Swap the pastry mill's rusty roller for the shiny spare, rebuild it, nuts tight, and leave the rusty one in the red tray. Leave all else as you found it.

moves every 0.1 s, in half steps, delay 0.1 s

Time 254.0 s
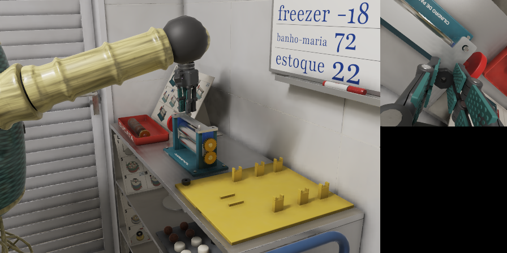C517 R500587601500600500428500569023e499515483

R500500500500588500500
R500500500500604500500
R500500500500604500500
R500500500500606498500
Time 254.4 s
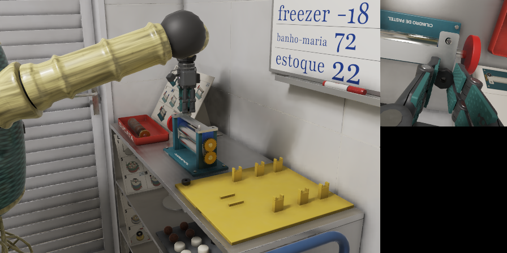C517 R500587601500600500481500598023e498511483

R500500500500604498500
R500500500500604498500
R500500500500604498500
R500500498500604498500
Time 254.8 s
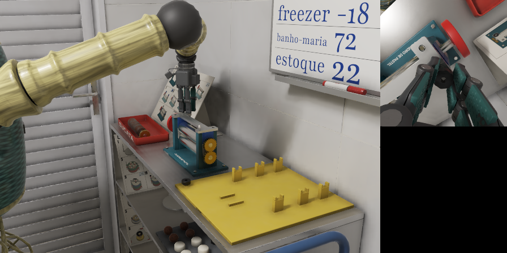C517 R500587601500600500564500577023e495504485

R500500498500606498500
R500500498500606498500e480460510
R500500498500604498500
R500500498498606498500
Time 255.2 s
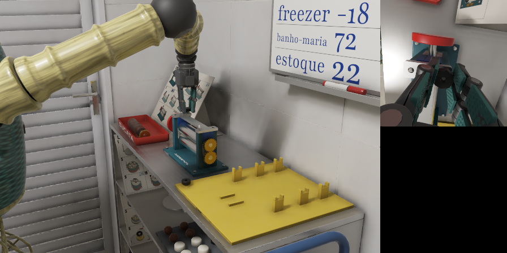C517 R500587602499600500600501507023e491497487

R500500498498606498500
R500500498498608498500
R500500498498610498500
R500500498498610498500
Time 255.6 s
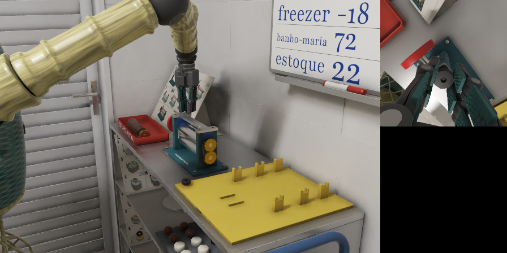C517 R500587602499600501574501433023e487489489

R500500498498610498500e464454523
R500500496498608498500
R502500496498610498500
R502500496498610498500
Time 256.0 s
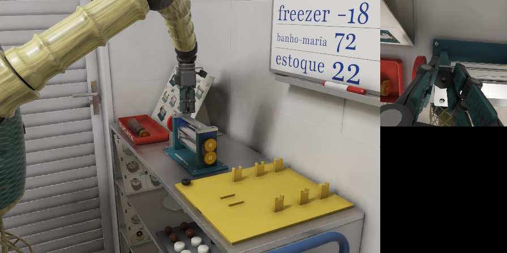C517 R500587602499600501500501400023e479481494

R502500496498610498500
R502500496498596498500e455462533
R502500496498570498500
R502500496498542498500
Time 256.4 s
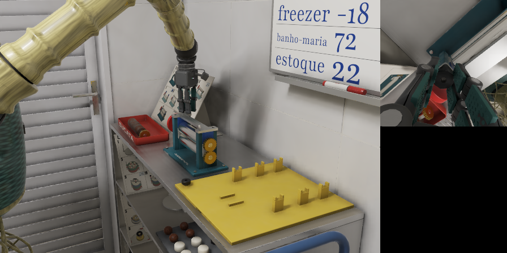C517 R500587602500600501436501423023e471473499

R502500496498518500500
R502500496498504500514
hold
hold
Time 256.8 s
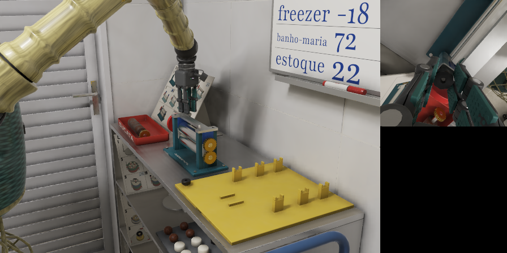C517 R500587601500600500430500429038e470472500

hold
R498500502500478500500
R498500502500436500500
R500500500500402500500
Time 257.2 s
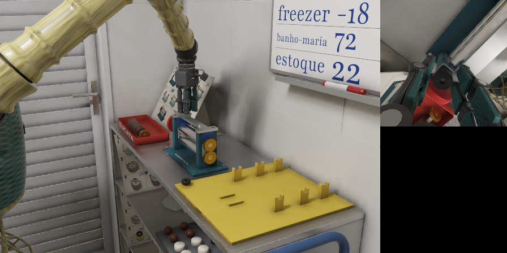C517 R500587601500600500447500415037e473475498

R500500500498390500500
R500500500500390500500e538538477
R498500502500392502500
R498500502500392502500
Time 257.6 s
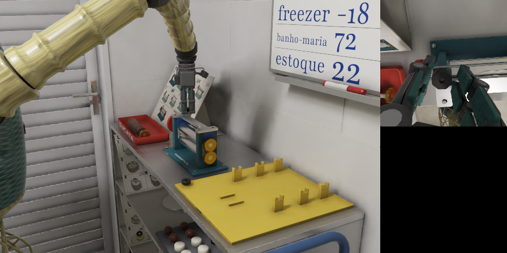C517 R500587601500600500527500404037e482483493

R500500500500392500500
R500500500500392500500
R498500500500390500500
R498500502500392500500
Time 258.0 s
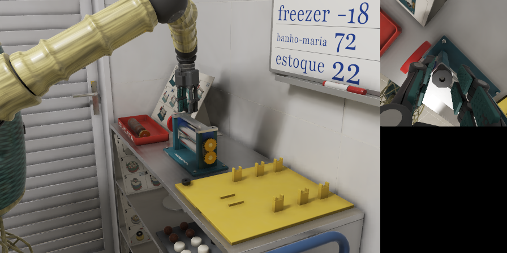C517 R500587601500600500589500455037e489492488

R500500502500394502500e518532490
R498500500500396502500
R498500500500396500500
R500498500500396500500
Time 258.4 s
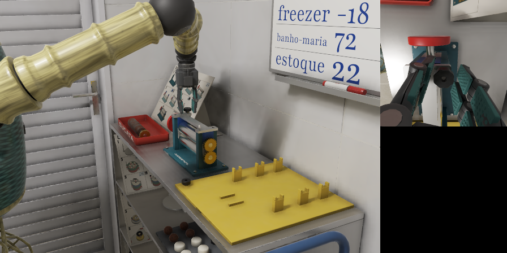C517 R500587601500600500594500533037e493499486

R498500500498396500500
R498500502500396500500
R498500502500396500500
R500500500500398500500
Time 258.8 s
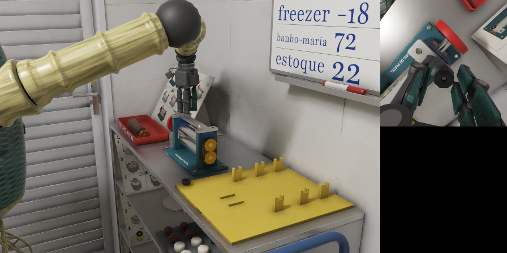C517 R500587601500600500552500586037e495505484

R500500500498396500500
R500500502498396500500
R498500502500396502500
R498500500500398502500
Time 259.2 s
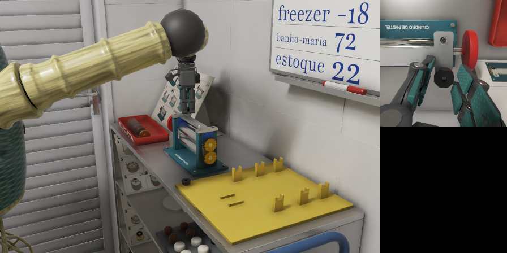C517 R500587601500600500476500597037e497511484

R500500498500418500500
R500500500500446500477
R500498502500472500500
R498500502500488500500
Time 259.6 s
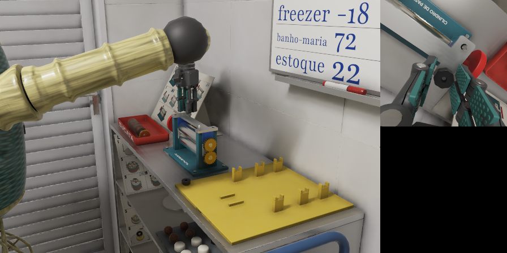C517 R500587601500600500429500570024e499515483

hold
hold
R500500500500544500500
R500500500500588498500
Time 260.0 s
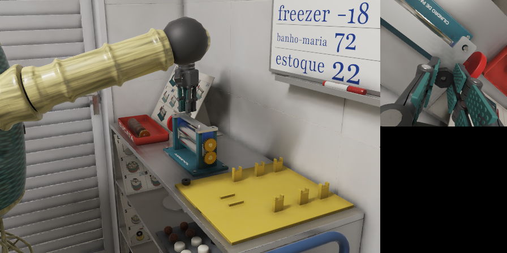C517 R500587601500600500438500578023e499514483

R500500500500602498500
R500500500500604500500
R500500500500604500500
R500500500500604498500
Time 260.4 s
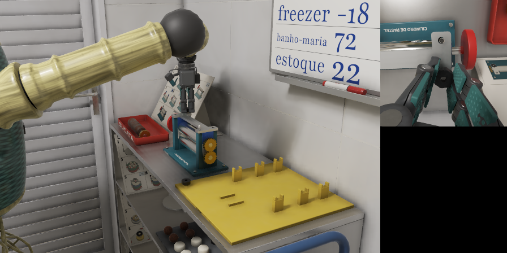C517 R500587601500600500501500600023e498511483

R500500500500604498500
R500500500500604500500
R500500500500604498500
R500500498500604498500
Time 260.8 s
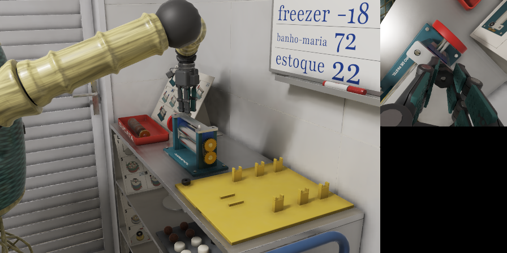C517 R500587601500600500578500562023e494503485

R500500498500604500500
R500500498500604498500e480460514
R500500498498606498500
R500500498498606500500
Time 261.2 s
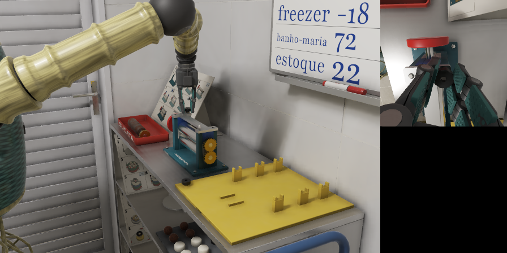C517 R500587602500600500600500498023e492498486

R500500498500608498500
R500500498498610498500
R500500498498612498500
R502500498498608498500
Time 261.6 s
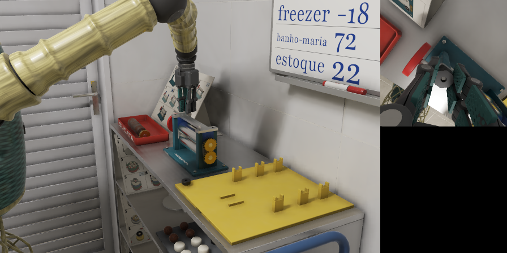C517 R500587602500600501558501418023e486488490

R502500498498608498500e464456525
R502500498498610498500
R502500498498610498500
R502500496498610498500
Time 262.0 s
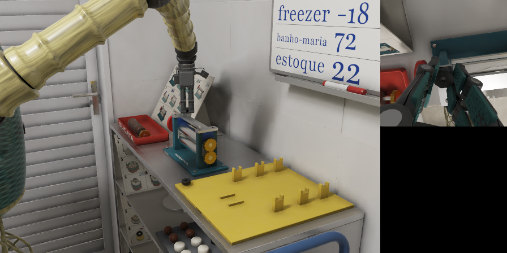C517 R500587602499600501479501402023e478479495

R502500496498596498500e457460531
R502500496498568498500
R502500496498542498500
hold
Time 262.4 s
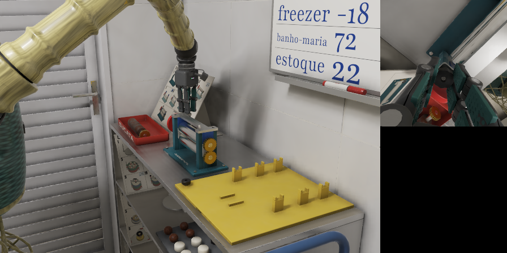C517 R500587602500600501431500428023e472473499

R502500496498504498514
hold
hold
hold
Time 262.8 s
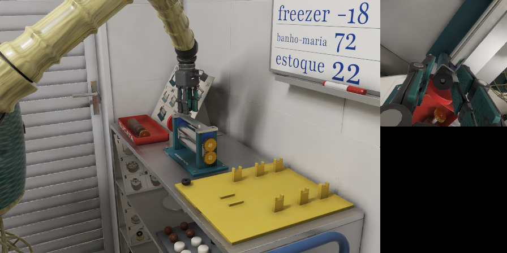C517 R501587601500600500429500429037e471473500

R498500502498478500500
R498500502500434500500
R500500500500402502500
R502500498500394502500
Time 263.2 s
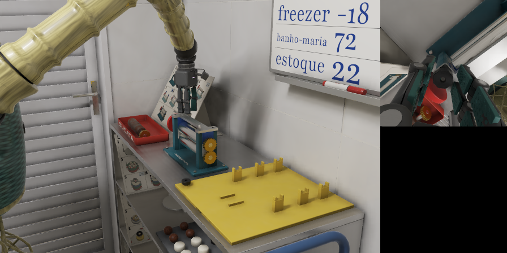C517 R500587601500600500456500410037e474475498

R500500500500392500500e536538477
R498500502500390500500
R496500502500390500500
R500500500500392500500
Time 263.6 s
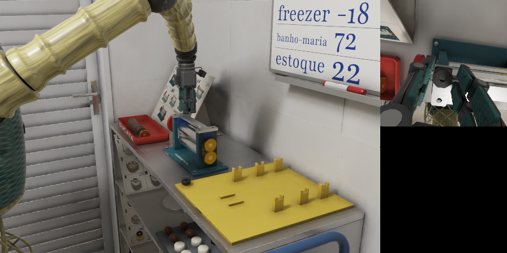C517 R500587601500600500546500411037e484486491

R500502500500390502500
R498500502498390502500
R498500502500394500500
R498500502500396500500e516530488
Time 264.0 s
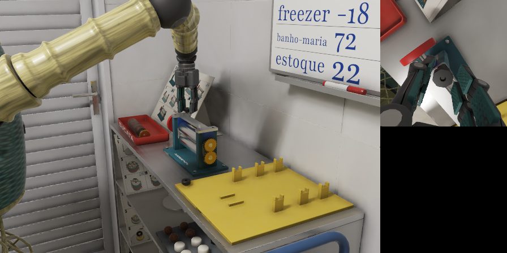C517 R500587601500600500596500474037e490495487

R498500500500396500500
R500500500500396500500
R500500500500394502500
R498500500498396502500
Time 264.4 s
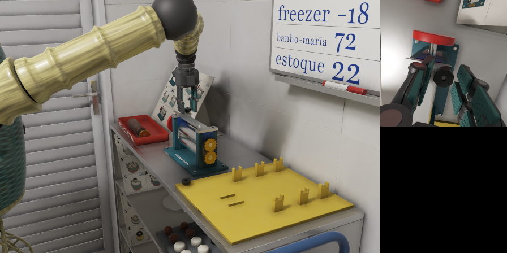C517 R500587601500600500586500550037e494502485

R498500502500396500500
R498500502500396500500
R500500500500398500500
R500500500500396500500
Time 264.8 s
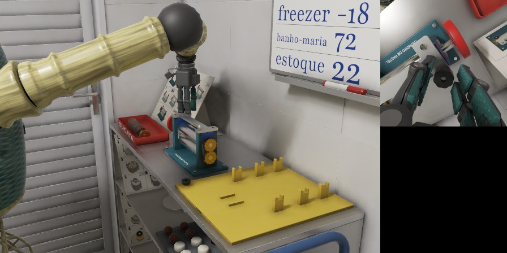C517 R500587601500600500526500597037e497509484

R500500500500394500500
R498500500498398500500
R498500502498400500500
R498500502500418500500
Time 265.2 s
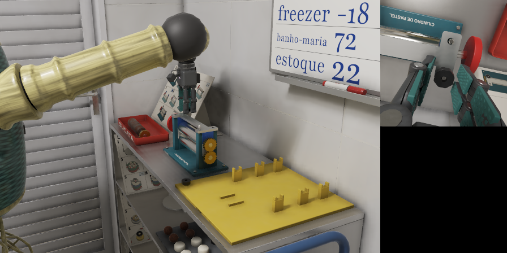C517 R500587601500600500450500587037e499514483

R500500500500444500477
R500500500500470500500
R500500500500488500500
hold
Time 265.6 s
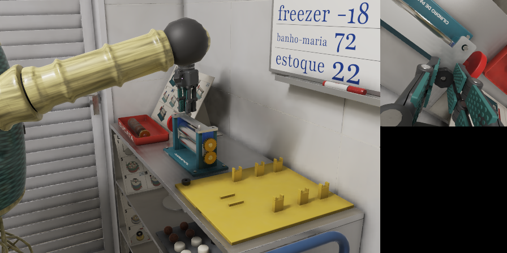C517 R500587601500600500428500569023e499516483

hold
R500500500500544500500
R500500500500588500500
R500500500500604500500
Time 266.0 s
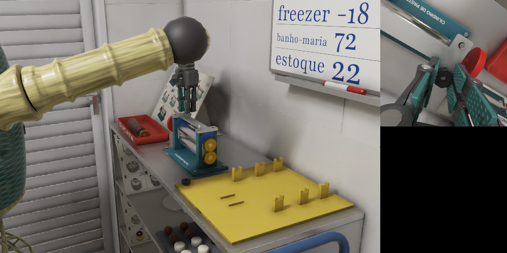C517 R500587601500600500454500589023e499514483

R500500500500604500500
R500500500500604500500
R500500500500604498500
R500500500500604498500
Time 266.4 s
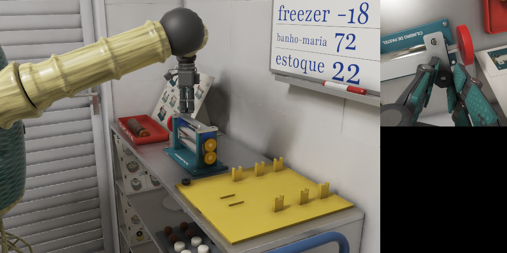C517 R500587601500600500529500596023e497508484

R500500500500606498500
R500500500500604498500
R500500498500604498500
R500502498500604498500
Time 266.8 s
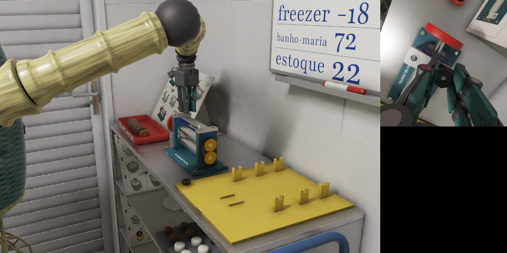C517 R500587601499600500589500546023e494502485

R500502498500604498500e480460512
R500502498500606498500
R500502498498604498500
R500502498498604498500
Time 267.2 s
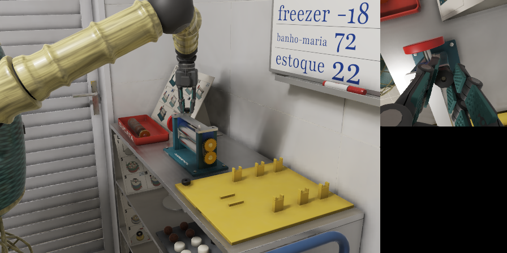C517 R500587602499600501598501478023e491496487

R500502498498606498500
R500502498498610498500
R500502498498610498500
R500502498498610498500
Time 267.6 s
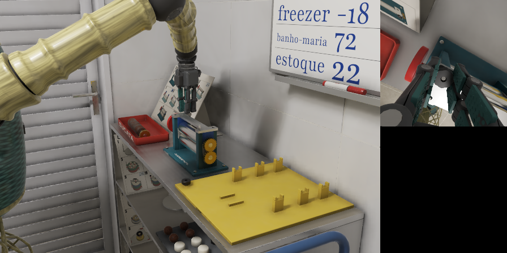C517 R500587602500600501543501410023e485487491

R502502498498610498500
R502502498498610498500e459454529
R502502496498608498500
R502502496498598498500
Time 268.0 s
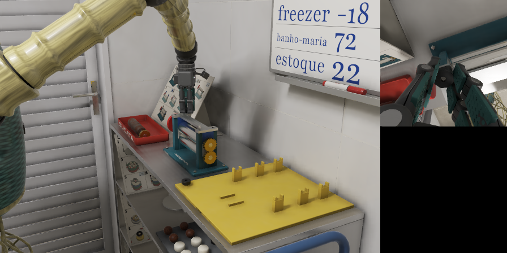C517 R500587602500600501462501408023e477478496

R502502496498576500500
R502502496498548500500
R502502496498522500500
R502502496498506500514
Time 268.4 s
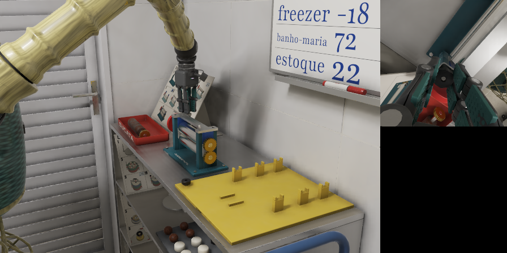C517 R500587602500600501429500429023e473474499

hold
R502500498
hold
R496500502498482500500
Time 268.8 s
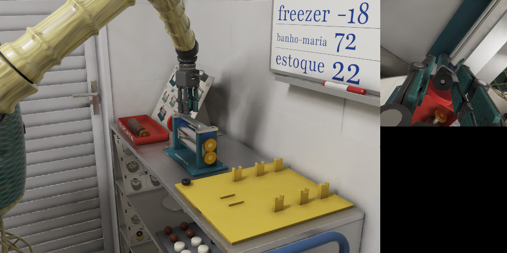C517 R501587601500600500428500430037e473474499

R498500502498440500500
R500500500500404500500e532530477
R502500498502392500500
R498500500500390500500
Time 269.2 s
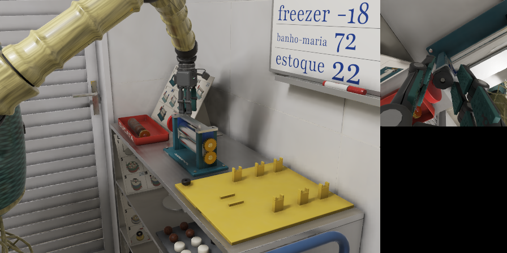C517 R500587601500600500472500404037e477478496

R498500502500390500500
R498502502500390502500
R500500500500390502500
R500500500500392500500
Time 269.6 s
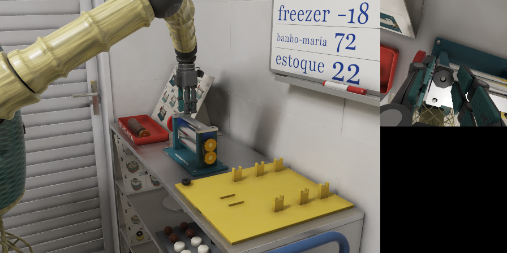C517 R500587601500600500561500421037e487489489

R498500500500392500500e520532488
R498500502498390500500
R498500502498394500500
R500500500500396502500
